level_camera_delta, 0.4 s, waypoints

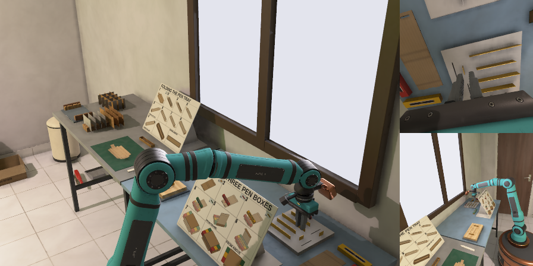R 361 1034 1344, -1 100 1, -56 -1 83, 13. Base. Camera 1115, -1 43 90, 100 2 0

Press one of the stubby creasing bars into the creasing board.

R506521493499500500500
